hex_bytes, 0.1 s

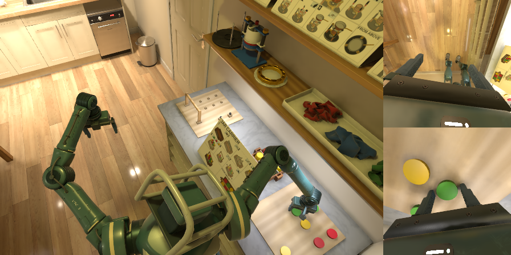R 588 1252 406, 0 100 0, -95 0 30, 62. L -404 857 634, 0 100 0, 97 0 23, 110. Base. Camera 1274, 1 79 62, 100 -1 0

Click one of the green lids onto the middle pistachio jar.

800800800800800800CCC800800800800800800000800800800
